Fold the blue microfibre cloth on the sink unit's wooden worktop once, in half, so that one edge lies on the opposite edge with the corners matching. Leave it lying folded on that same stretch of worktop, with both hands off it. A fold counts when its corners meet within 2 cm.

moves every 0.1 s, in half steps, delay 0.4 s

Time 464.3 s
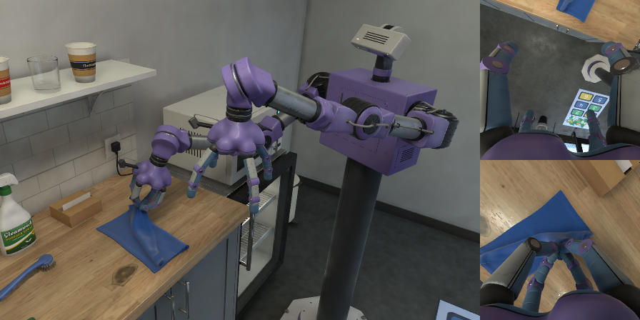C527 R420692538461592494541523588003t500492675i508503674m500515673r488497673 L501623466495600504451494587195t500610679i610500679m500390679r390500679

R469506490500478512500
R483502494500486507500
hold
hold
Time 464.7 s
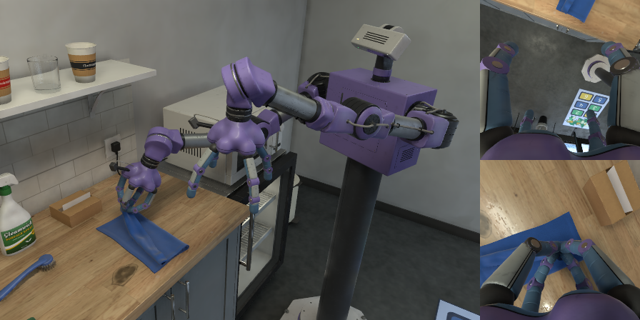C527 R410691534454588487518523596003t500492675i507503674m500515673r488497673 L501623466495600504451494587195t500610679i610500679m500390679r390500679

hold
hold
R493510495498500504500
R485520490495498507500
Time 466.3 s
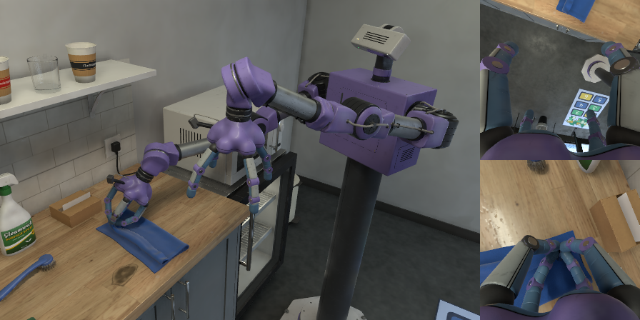C527 R401701530445580477501528596013t500485676i512501675m500517675r484498674 L501623466495600504451494587195t500610679i610500679m500390679r390500679

R474502492493498516500
R473504490491496519500m500499500r501500500
R473500486489496520500
R478502485489496520500
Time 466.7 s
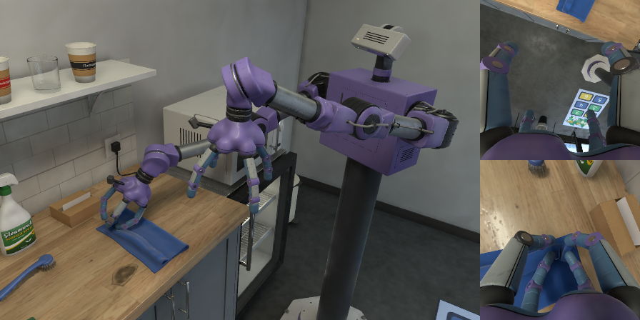C527 R399702529442578475498530595035t500474679i526500679m500528679r472501680 L501623466495600504451494587195t500610679i610500679m500390679r390500679

R482494485491496519500
R491492489495496515500
R499470491
R514456496502500499500
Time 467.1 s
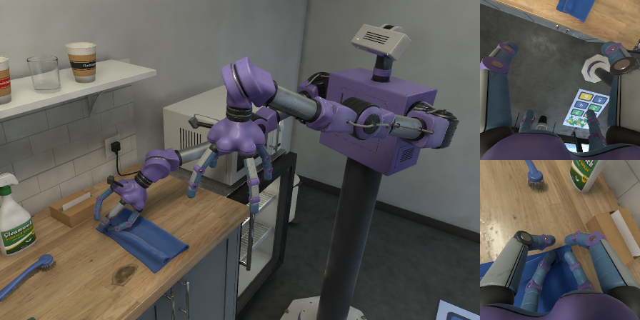C527 R394702527434568469492535593034t500474679i526500679m500527679r473500679 L501623466495600504451494587195t500610679i610500679m500390679r390500679

R529450502503500494500
R538454506505502493500
R540460509505502493500
R529474506
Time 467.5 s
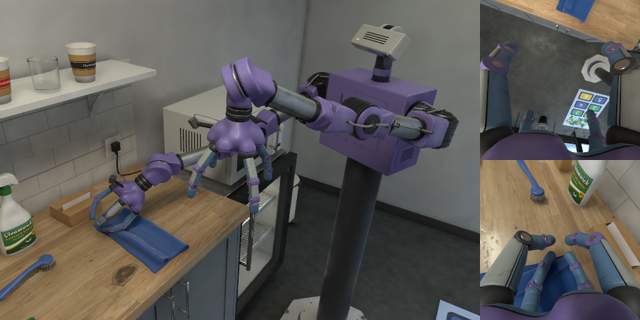C527 R391699524428560464486538591034t500474679i526500679m500527679r473500679 L501623466495600504451494587195t500610679i610500679m500390679r390500679

hold
hold
hold
R500498500
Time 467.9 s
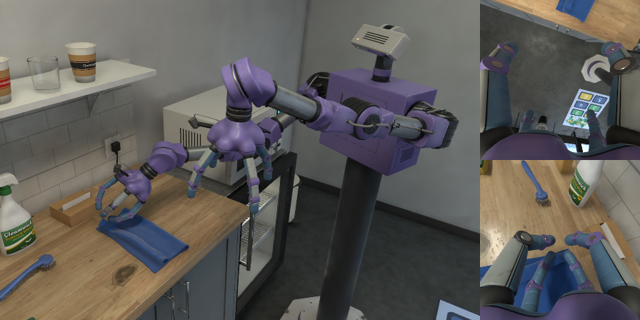C527 R398689525431564467489536593034t500474679i526500679m500527679r473500679 L501623466495600504451494587195t500610679i610500679m500390679r390500679

hold
R501500502t500504500i495500500m500495500r505500500
R504502514498510492500t500510500
R506506531495520484500t500505500i494500500m500495500r505500500
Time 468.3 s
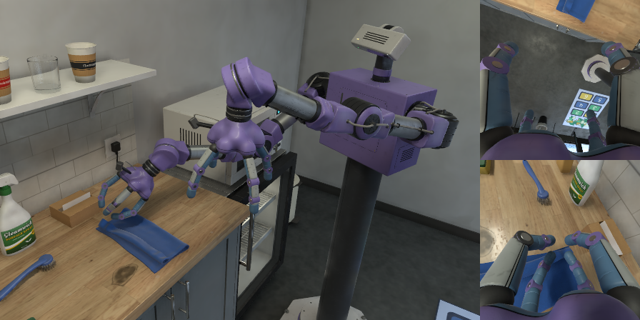C527 R400688525431565467489536593034t500474679i526500679m500527679r473500679 L501623466495600504451494587195t500610679i610500679m500390679r390500679

R508510537496524481500t500505500i494500500m500494500r506500500
R511516538497526479500i495500500m500495500r505500500
R509518534497526479500t500505498i493500497m500493497r507500497
R508522533497526479500t500501500i498500500m500497500r502500500
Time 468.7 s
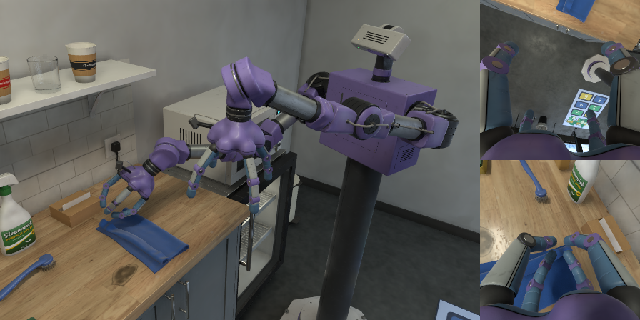C527 R400688527432567469495537593024t500480679i523500679m500523679r477500679 L501623466495600504451494587195t500610679i610500679m500390679r390500679

R506526531497526479500m500499500
R506528531497526479500t500499501i501500501r499500501
R505530529497526479500
R505532525496524481500
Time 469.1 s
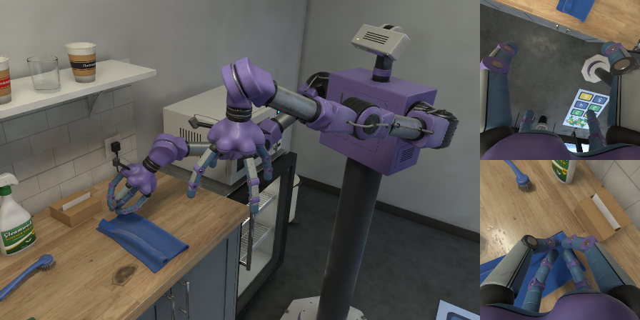C527 R402691535438575479517539590013t500484678i516500678m500516678r484500678 L501623466495600504451494587195t500610679i610500679m500390679r390500679

R508534518497516488500
R508534514
R510528513
R510518513
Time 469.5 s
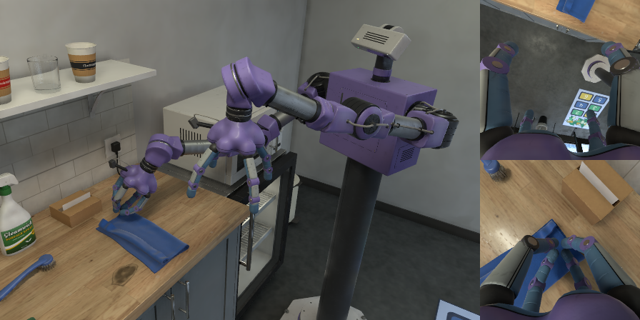C527 R404698542447584488540538584014t500483679i516500679m500516679r483500679 L501623466495600504451494587195t500610679i610500679m500390679r390500679

R513510514
R513504514
R512502516
R513500518
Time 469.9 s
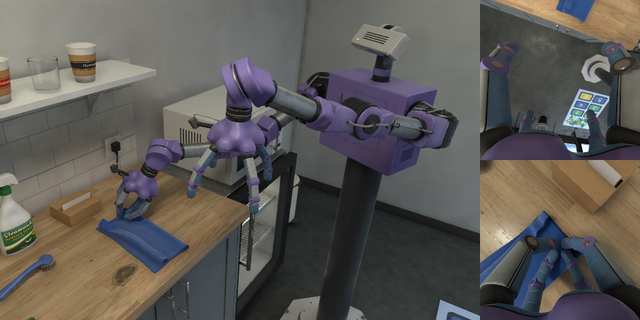C527 R406704545449585489545537581014t500483679i516500679m500516679r483500679 L501623466495600504451494587195t500610679i610500679m500390679r390500679

R513500518
R515500517
R512494512
R506488506
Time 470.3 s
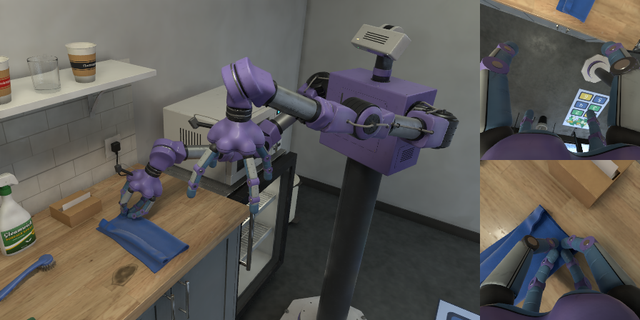C527 R408705548449585489545537581014t500483679i516500679m500516679r483500679 L501623466495600504451494587195t500610679i610500679m500390679r390500679

R500474500
R498462497
R493446492
R490442487
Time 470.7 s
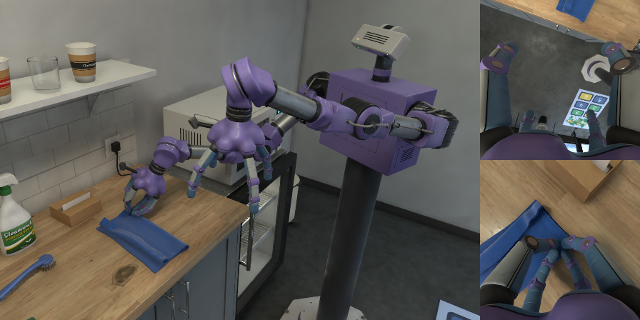C527 R411704551449585489545537581014t500483679i516500679m500516679r483500679 L501623466495600504451494587195t500610679i610500679m500390679r390500679

R491460489
hold
hold
R484528484
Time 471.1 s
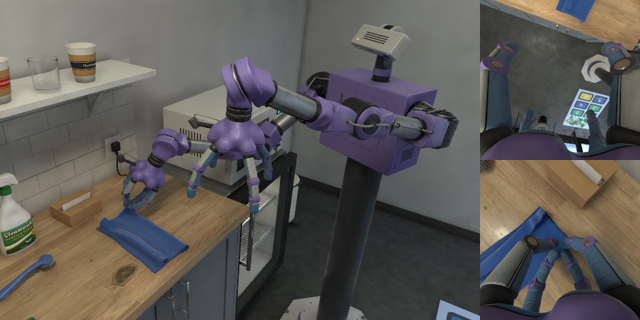C527 R410695550449585489545537581014t500483679i516500679m500516679r483500679 L501623466495600504451494587195t500610679i610500679m500390679r390500679

R468552470
R474558471
R485544483
R497534495
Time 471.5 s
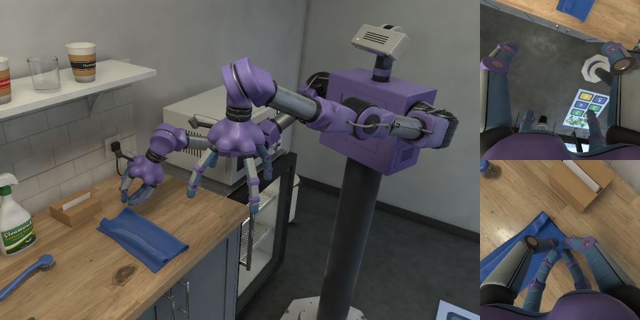C527 R409692549449585489545537581014t500483679i516500679m500516679r483500679 L501623466495600504451494587195t500610679i610500679m500390679r390500679

R502524503
R510516513500500500500
R512504516
R515502517
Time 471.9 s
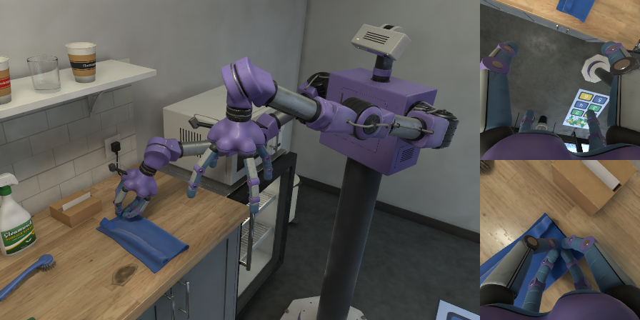C527 R404703544449586490545536581014t500483679i516500679m500516679r483500679 L501623466495600504451494587195t500610679i610500679m500390679r390500679

R515500517
R516500519
R516500519
R516502519
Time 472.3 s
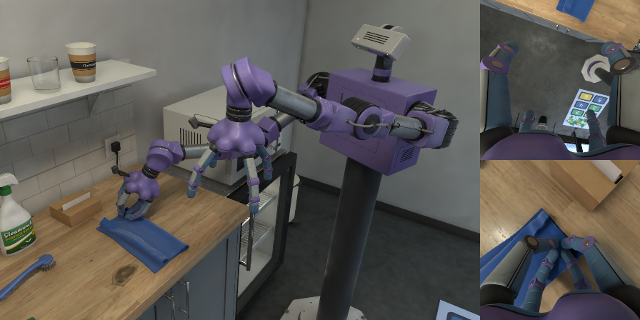C527 R406705547449586490545536582014t500483679i516500679m500516679r483500679 L501623466495600504451494587195t500610679i610500679m500390679r390500679

R513498518
R511492515
R507484508
R498468497
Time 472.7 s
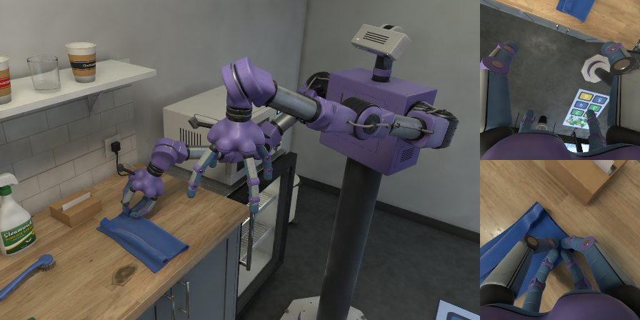C527 R410706551449585490545537581014t500483679i516500679m500516679r483500679 L501623466495600504451494587195t500610679i610500679m500390679r390500679

R490456487
R491466489
hold
hold
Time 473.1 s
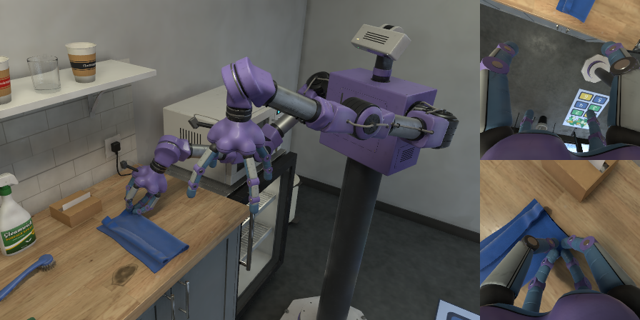C527 R412703553449586490545536582014t500483679i516500679m500516679r483500679 L501623466495600504451494587195t500610679i610500679m500390679r390500679

hold
hold
R484510484499492505500t500502499i497500499m500497499r503500499
R467520468497484511500t500509495i487500493m500487493r513500493
R461528460496482514500t500503499i495500498m500496498r504500498
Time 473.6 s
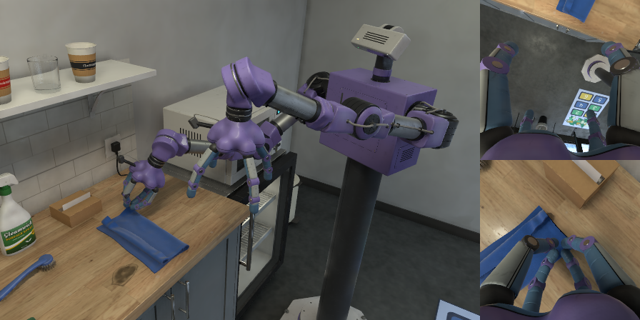C527 R410698551449586490545536582014t500483679i516500679m500516679r483500679 L501623466495600504451494587195t500610679i610500679m500390679r390500679

R462530459495482515500t500509495i487500492m500487492r513500492
R467526464495484515500t500503499i495500498m500495498r505500498
R472518468493488516500t500499502i502500502m500502503r498500503
R476508470493492516500t500499501i500500501m500501501r499500501
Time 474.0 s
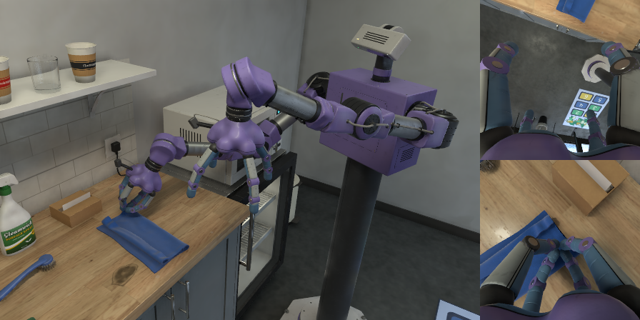C527 R406701547446583485538539584005t500487677i511500677m500511676r488500676 L501623466495600504451494587195t500610679i610500679m500390679r390500679

R477504472493494516500t500498501i502500501m500503501r497500501
R478500471493494516500t500506497i492500495m500492495r508500495
R480502470494496513500t500499500i501500500m500501500r499500500
R483498471494498513500t500503499i495500498m500495498r505500498
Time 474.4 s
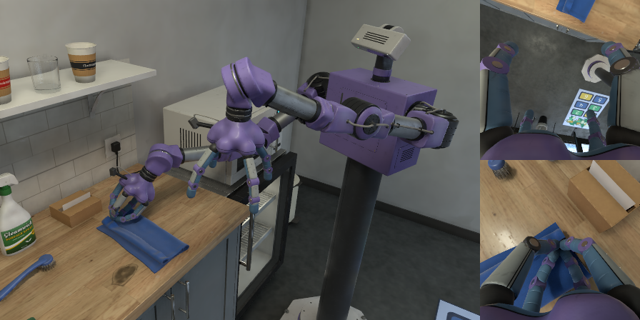C527 R399705539440577477525545586007t500487678i513500678m500513678r487500678 L501623466495600504451494587195t500610679i610500679m500390679r390500679

R487500470494498513500t500507497i490500495m500490495r510500495
R496500470494496513500t500511494i484500491m500484491r516500491
R503500470496494509500m500486492r514500492
R517500469499494503500t500498501i503500502m500502502r497500502
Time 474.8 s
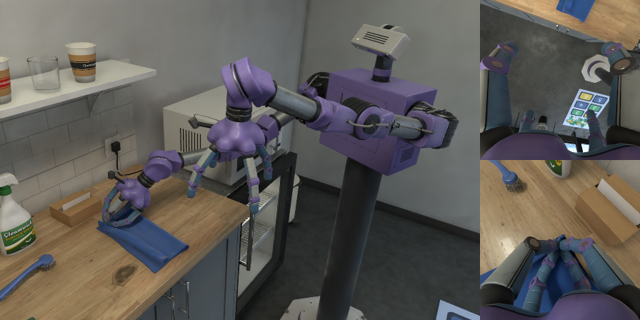C527 R394705533434570472518551584007t500487678i512500677m500513677r487500677 L501623466495600504451494587195t500610679i610500679m500390679r390500679

R526500466502494496500
R535500465502492492500
R536500467504492491500
R526500480
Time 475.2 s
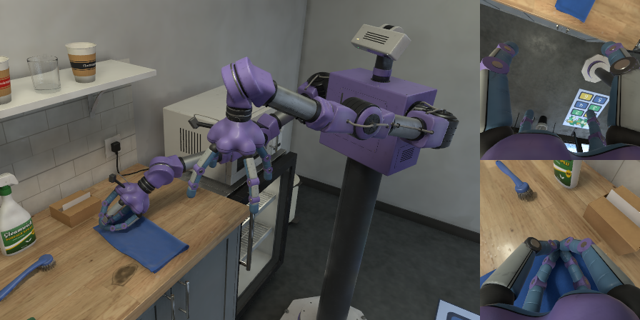C527 R394705527430564468511554583003t500489677i510500677m500511677r490500677 L501623466495600504451494587195t500610679i610500679m500390679r390500679

R509498492502498499500
hold
hold
R502478503t500490500i511500500m500511500r489500500
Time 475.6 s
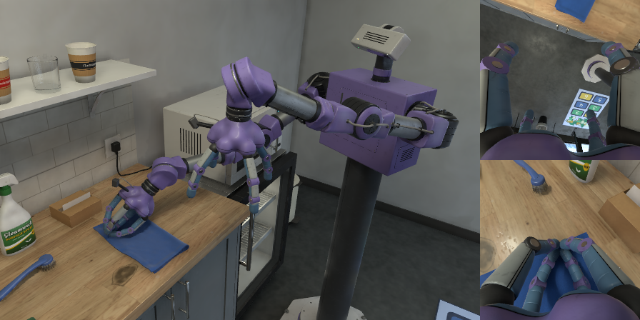C527 R401705520435568466510552585008t500486679i513500679m500513679r487500679 L501623466495600504451494587195t500610679i610500679m500390679r390500679

R507454508t500479500i523500500m500523500r477500500
R513432514502500496500t500475500i530500500m500530500r470500500
R521424516506498490500t500479500
R528418521506498487500
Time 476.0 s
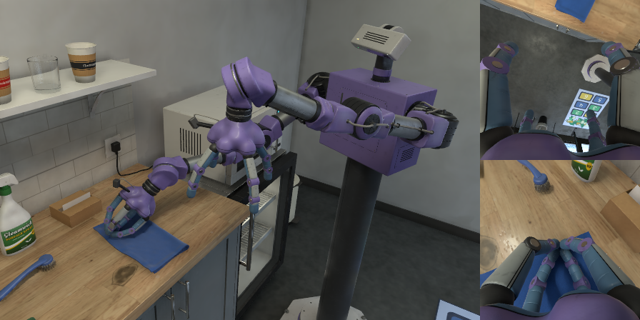C527 R402705520435568466509551585008t500486679i513500679m500513679r486500679 L501623465495600504451494587195t500610679i610500679m500390679r390500679

R537422524506498487500
R546428527508498486500
R551432528508498486500
R557436529508498486500
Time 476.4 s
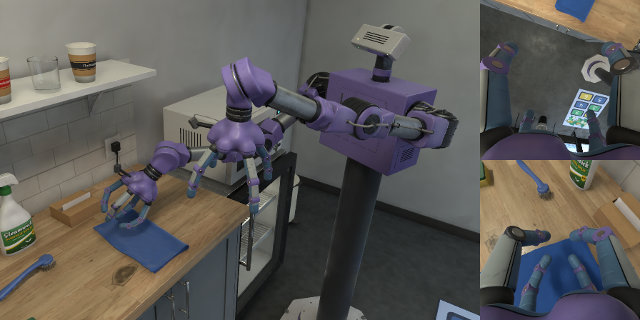C527 R405690522438571467511549586064t500458679i542500679m500542679r458500678 L501623466495600504451494587195t500610679i610500679m500390679r390500679

R560442532508498486500
R565446532508498486500
R568450532508498486500
R569454531508500486500
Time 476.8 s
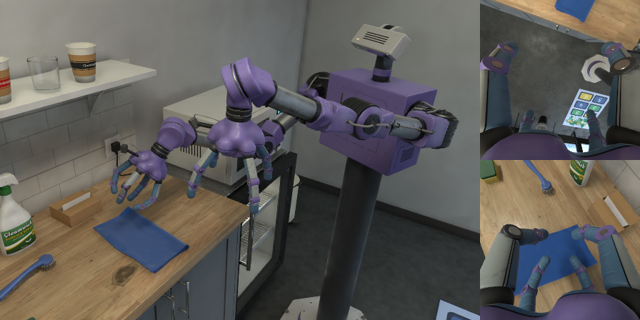C527 R416675528445578469513544589070t500456679i545500679m500545679r455500678 L501623466495600504451494587195t500610679i610500679m500390679r390500679

R566458529508500486500
R541474518
hold
R500502500502500496500
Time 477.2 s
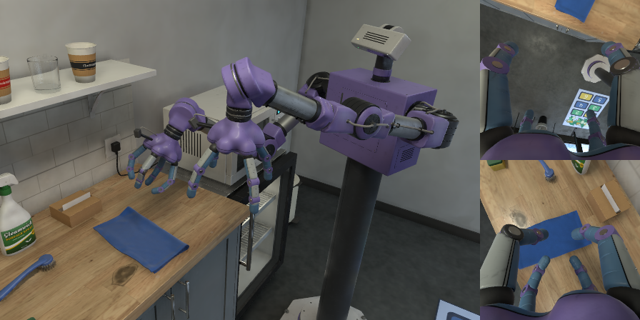C527 R430664536452583472515539591070t500456679i545500679m500545679r455500678 L501623466495600504451494587195t500610679i610500679m500390679r390500679

R500500500
hold
hold
hold
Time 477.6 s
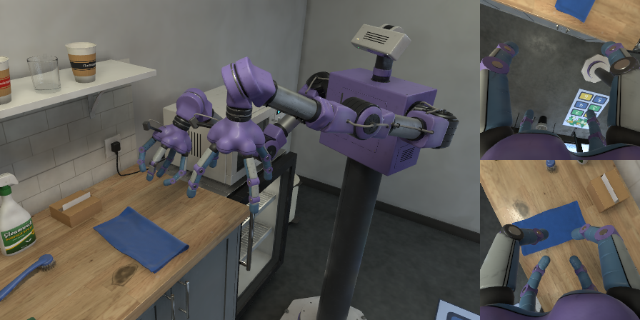C527 R437660539456586474517536592070t500456679i545500679m500545679r455500678 L501623466495600504451494587195t500610679i610500679m500390679r390500679

hold
hold
hold
hold
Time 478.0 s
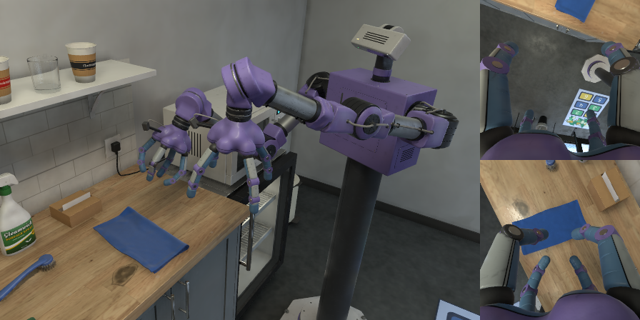C527 R437660539457587475517535592070t500456679i545500679m500545679r455500678 L501623466495600504451494587195t500610679i610500679m500390679r390500679

hold
hold
hold
hold
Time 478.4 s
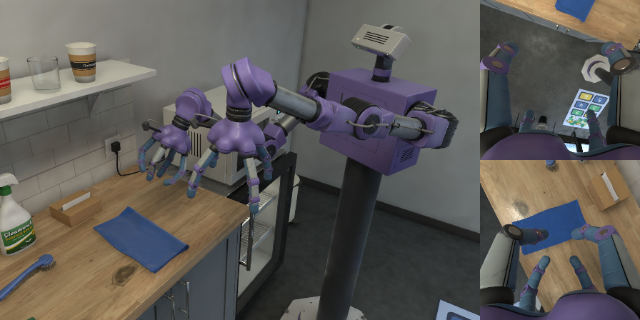C527 R437660539457587475517535592070t500456679i545500679m500545679r455500678 L501623466495600504451494587195t500610679i610500679m500390679r390500679

hold
hold
hold
hold
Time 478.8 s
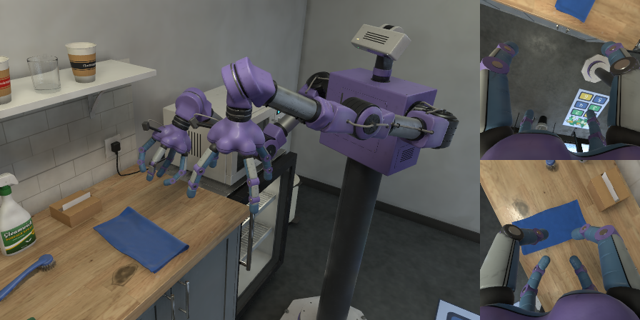C527 R437660539457587475517535592070t500456679i545500679m500545679r455500678 L501623466495600504451494587195t500610679i610500679m500390679r390500679

done
